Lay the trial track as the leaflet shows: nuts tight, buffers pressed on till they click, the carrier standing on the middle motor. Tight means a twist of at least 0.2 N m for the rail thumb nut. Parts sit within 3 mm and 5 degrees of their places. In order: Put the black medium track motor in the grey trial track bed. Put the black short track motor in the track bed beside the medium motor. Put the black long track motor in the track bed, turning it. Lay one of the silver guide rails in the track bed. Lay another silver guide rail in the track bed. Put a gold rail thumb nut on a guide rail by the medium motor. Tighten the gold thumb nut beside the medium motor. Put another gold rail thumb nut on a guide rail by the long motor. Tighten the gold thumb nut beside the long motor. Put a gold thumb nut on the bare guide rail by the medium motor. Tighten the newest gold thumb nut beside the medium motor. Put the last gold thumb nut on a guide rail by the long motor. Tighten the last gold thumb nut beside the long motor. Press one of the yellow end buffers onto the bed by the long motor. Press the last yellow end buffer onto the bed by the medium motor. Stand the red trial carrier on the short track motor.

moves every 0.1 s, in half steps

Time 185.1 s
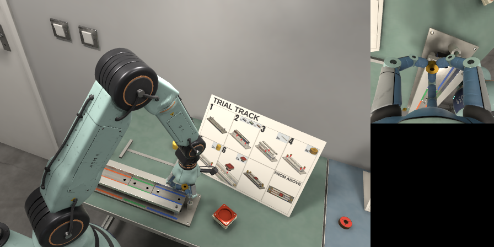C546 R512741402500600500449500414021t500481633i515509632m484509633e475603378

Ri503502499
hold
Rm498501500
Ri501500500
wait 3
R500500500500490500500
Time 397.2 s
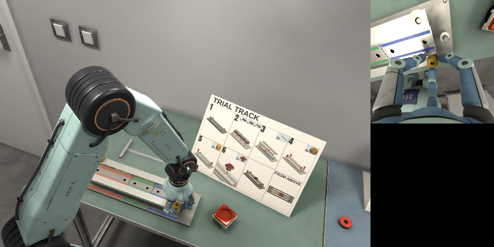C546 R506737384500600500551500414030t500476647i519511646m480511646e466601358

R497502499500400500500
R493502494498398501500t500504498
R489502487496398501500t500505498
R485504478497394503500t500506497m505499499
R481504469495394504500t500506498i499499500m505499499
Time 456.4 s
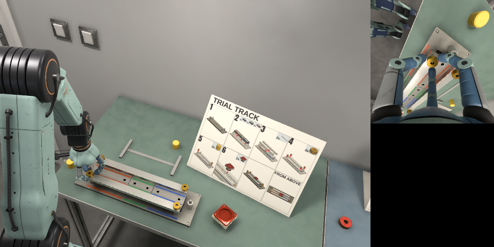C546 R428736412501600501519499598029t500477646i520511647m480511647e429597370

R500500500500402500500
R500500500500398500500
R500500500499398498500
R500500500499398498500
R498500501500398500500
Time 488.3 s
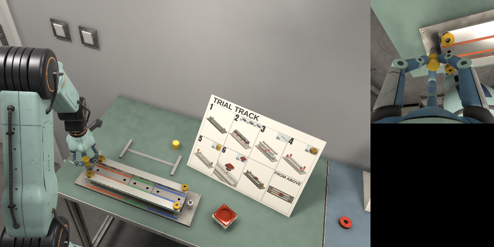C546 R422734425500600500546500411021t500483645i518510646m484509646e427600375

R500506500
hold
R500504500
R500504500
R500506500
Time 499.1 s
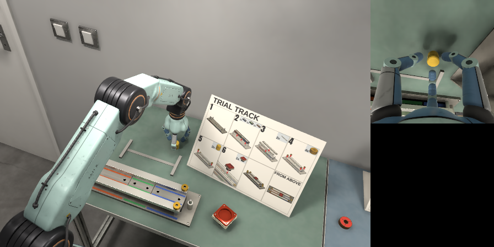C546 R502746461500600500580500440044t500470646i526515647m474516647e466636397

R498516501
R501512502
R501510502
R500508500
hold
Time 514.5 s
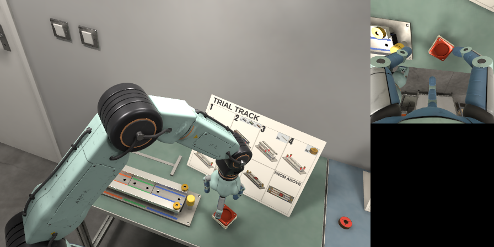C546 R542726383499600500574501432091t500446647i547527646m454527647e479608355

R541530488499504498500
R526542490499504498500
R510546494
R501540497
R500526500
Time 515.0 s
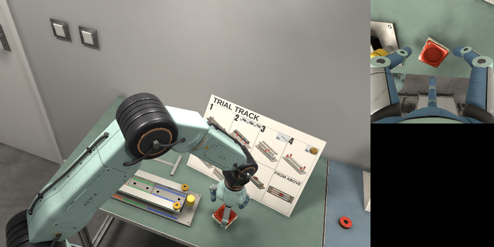C546 R546736381500600500572500431092t500446647i547527646m454527647e486615357

R498514501
hold
hold
hold
R501512502t500503500i496498500m503498500
R501524504t500511500i486492499m514492499
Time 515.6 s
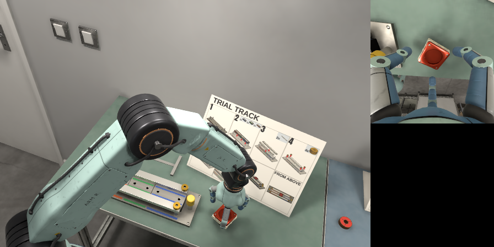C546 R546738381500600500572500431091t500447647i546527646m454527647e487616357

R501528504t500504500i495497500m505497500
R501528502t500514498i484491497m516490497
R500528500t500497500i505503500m495502500
R500526500
R500520500500502500500i508506501m492506501
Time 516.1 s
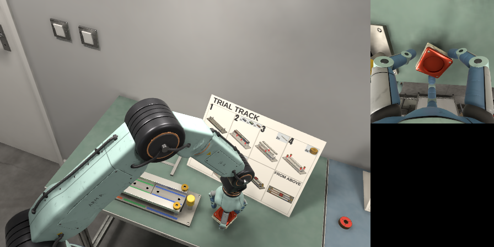C546 R546745382500600500572500431077t500453646i540523646m460522646e491620359

R501506502m496503500
Ri501501500m499501500
hold
Rt500506500i495497500m505497500
R502498499500498500500t500512500i489494500m511494500
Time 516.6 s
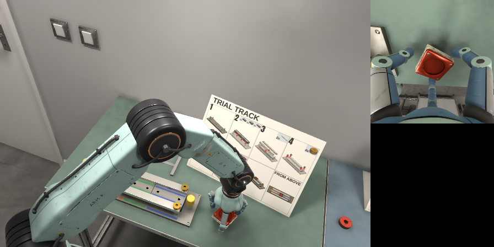C546 R546746382500600500571500430082t500452647i543525646m457524646e491621359

Rt500512500i490494500
R500498500t500512500i490494500m510494500
Rt500500499i498499500m503499500
Rt500503498i491496498m509496498
Rt500509497i483491495m517492495
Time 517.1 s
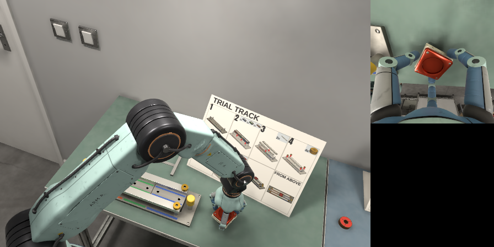C546 R547746382500600500572500431064t500463646i537520647m463519647e491621359

Rt500513496i479489493m521489493
Rt500512497
Ri480491494m520491494
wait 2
R500490500
R500482500
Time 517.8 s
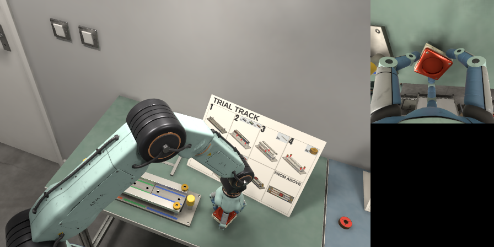C546 R547745382500600500572500431062t500465646i536519646m464519646e491620359

R502472499
R501464497
R499452498
R499442503
R499436503500498500500
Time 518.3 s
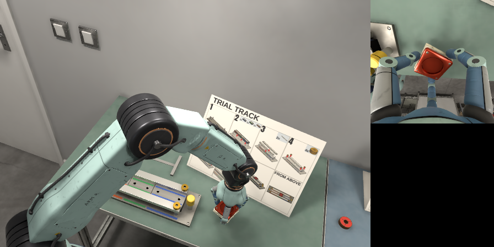C546 R547735382500600500572500431062t500465646i536519646m464519646e486615357

R496436501500496500500i479492495
R488440502500492500500
R475444508500490500500
R458460512500490500500
R445478517500488500500
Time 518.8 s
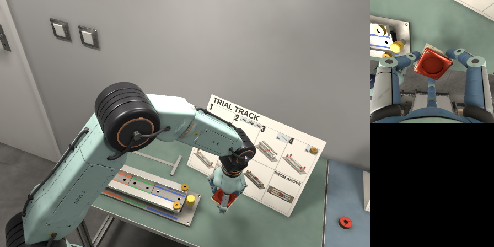C546 R541720383501600500577500436062t500465646i536519646m464519646e477606354

R440492521500488500500
R438500522499490503500m521492494
R440500521499490503500
R441500519500488500500
R441498519500488500500
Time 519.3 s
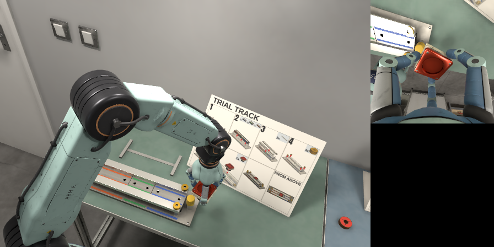C546 R525719389501600500583499445062t500465646i536519646m464519646e467601355

R441498519501490502500
R441498519501490502500
R439498519500490500500
R438500522500490500500
R440500523501490502500
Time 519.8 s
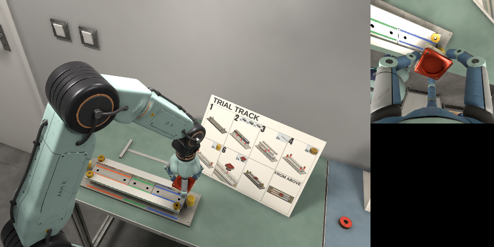C546 R508719394501600500588499453062t500465646i536519646m464519646e458597356

R440500521501488502500
R441500519500488500500
R439500519500490500500
R439500519501490502500
R440500521501490502500
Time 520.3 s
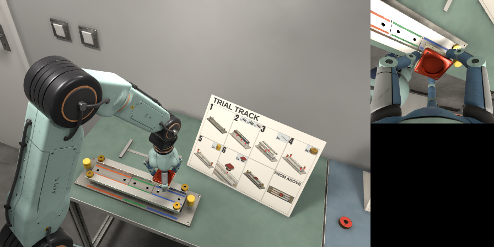C546 R492720400501600500593499462062t500465646i536519646m464519646e450594356

R438500522501492502500
R440500521i478492494m521493494
R441504519
R451518517
R460530513
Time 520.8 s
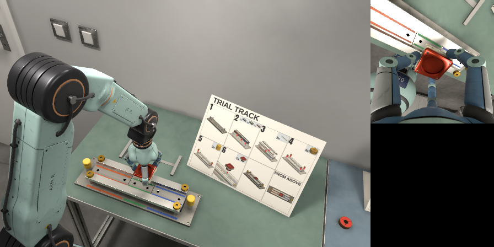C546 R476722405501600500594500466062t500465646i536519646m464520646e445593357

R478536509
R493536503
R500528500500500500500
R502516499
R499506498
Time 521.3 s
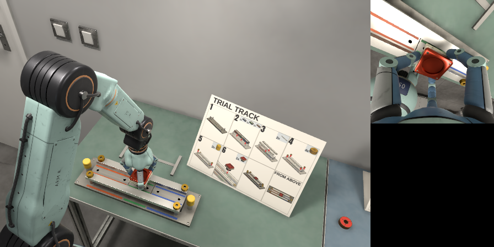C546 R473730406500600500594500466062t500465646i536519646m464520646e447596363

R499502498
hold
hold
Ri478493494
R500502500
R500504500501502502500
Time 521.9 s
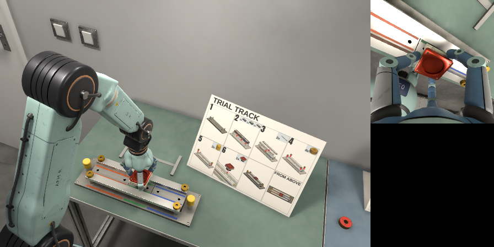C546 R473731406500600500594500465062t500465646i536520646m464520646e447597363

R500504500
R500504500500500500500
R500504500
R498504501
R499504498
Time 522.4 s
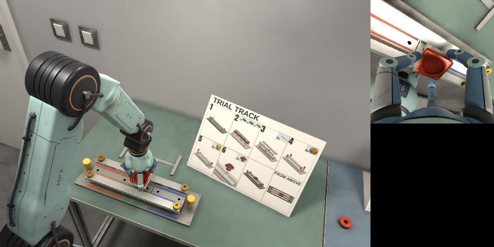C546 R473732406500600500594500465062t500466646i536520646m464520646e448597364

R499504498
R500506500
R500506500
R500504500
R500504500
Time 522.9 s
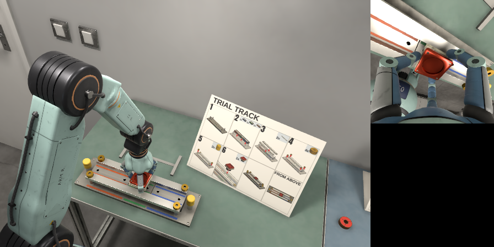C546 R473734406500600500594500465062t500466646i536520646m464520646e449598366

R500504500
R500504500
R500504500
R500504500
R500504500
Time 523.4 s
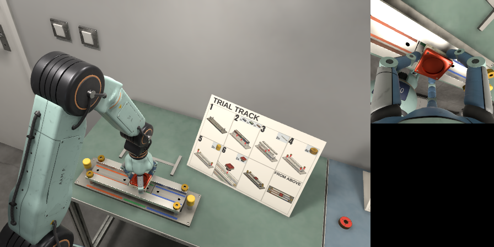C546 R473736406500600500594500465062t500466646i536520646m464520646e449599367

R500504500i478493494m522493495
R500498500
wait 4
Rm523493494
hold
hold
R501500502500498500500
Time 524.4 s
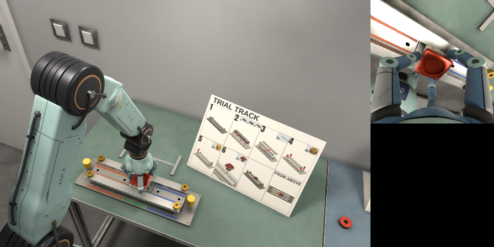C546 R473735406500600500594500465062t500466645i536521646m464520647e449599367

R499500503
R498502501
hold
hold
R500504500
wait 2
R497502499
R497500499
R497500499
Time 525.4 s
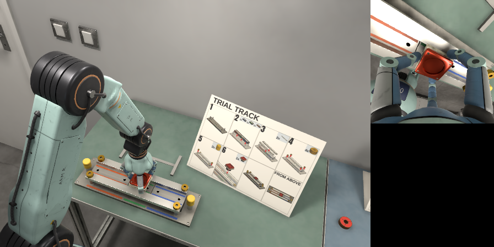C546 R473736406500600500594500466062t500466645i536521646m464521647e449599367

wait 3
Rt500504499i488496498m512496498
Rt500501500i500500501m501500500
Rt500498500i502501500m498501500
Rt500496500i503502500m497502500
R500502500t500486500i508505499m492505500
Rt500484501i511507500m489507500
Ri506504500m494504500
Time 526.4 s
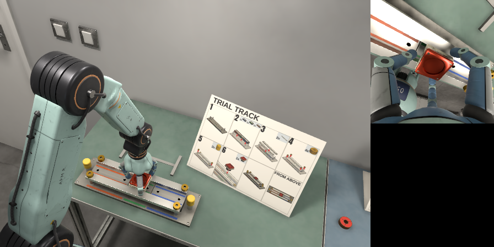C546 R472736406500600500594500466083t500454646i544525647m456526647e449599367

Ri501501500m499501500
Rt500498500
hold
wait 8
R500490500t500488500i510506500m490506500
R500476500t500476500i520512500m479512500
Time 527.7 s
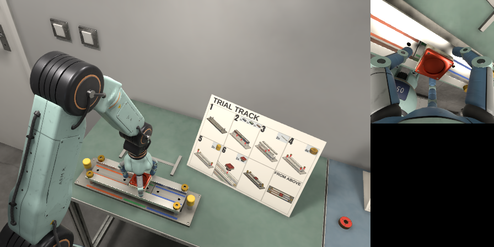C546 R472735406500600500594500466094t500445647i547528647m453528647e449599366

R500460500t500474500i521512500m479512500
R500446500t500484500i516509499m484509499
R500438500
R501436497t500496500
R506436493
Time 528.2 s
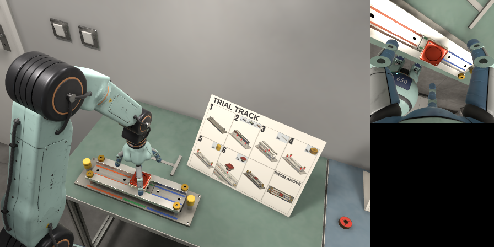C546 R473720406500600500594500466142t500419647i571541646m429541647e443593356

R512438487t500499500
R520442479
R530446471498500501500t500501500
R536458467
R540466465
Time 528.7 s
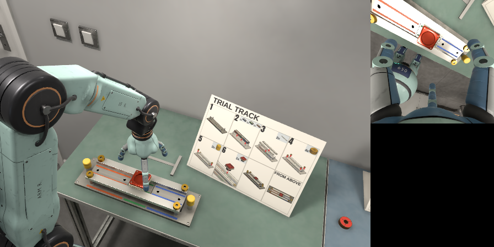C546 R479705400499600500594501466142t500418647i571541646m429541647e439589345

R543470462
R544472459
R542472458
R540472461
R542472460
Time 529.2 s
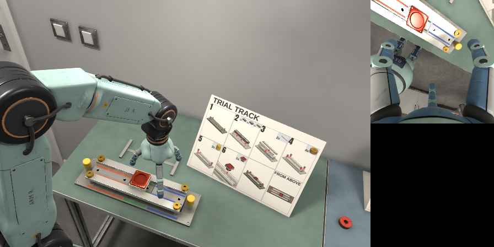C546 R490697389499600500594501466142t500418647i571541646m429541647e437587339

R542472460
R540474461
R539476461
R530480471
R519486482
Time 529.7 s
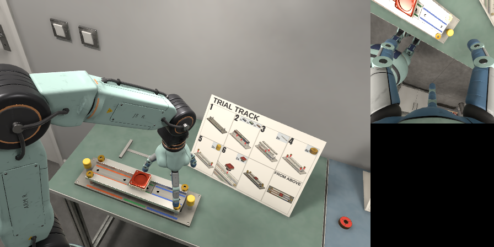C546 R501691379499600500594501466142t500418647i571541646m429541647e437587337

R508494493
hold
R500500500
hold
hold
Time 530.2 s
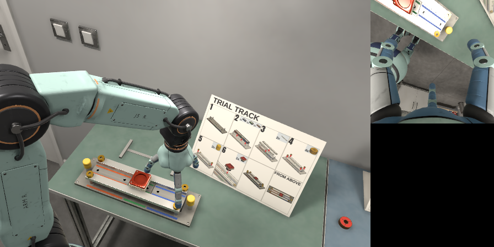C546 R502690378500600500594500466142t500418647i571541646m429541647e437587337

hold
hold
hold
hold
